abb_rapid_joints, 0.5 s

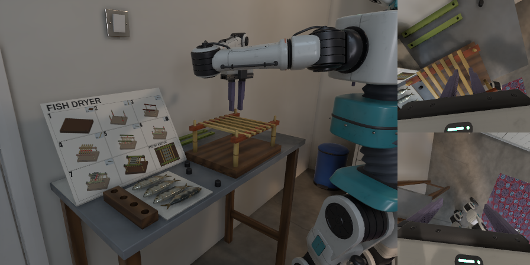R joints 101 67 -78 126 -73 105 -68, 340 -272 263, 0 0 -100, -77 -64 0, 128. L joints 78 59 -69 106 87 -101 58, 446 301 177, 0 -1 -100, 23 -97 1, 32. Torso joints 380. Base. Camera -530 732 412, 92 -25 -31, -27 -96 0
T_ROB_R: MoveAbsJ [101.2,66.6,-77.7,125.8,-72.7,105.2,-67.9], vmax, fine, tool0;
T_ROB_R: g_MoveTo 128.0;
T_ROB_L: MoveAbsJ [78.2,59.0,-69.3,105.6,86.9,-101.3,58.4], vmax, fine, tool0;
T_ROB_L: g_MoveTo 31.8;
Set_torso [380.3];
Set_base [0.0,0.0,0.0];

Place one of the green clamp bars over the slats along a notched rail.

T_ROB_L: MoveAbsJ [77.9,58.1,-69.8,93.0,84.1,-99.9,24.4], vmax, fine, tool0;
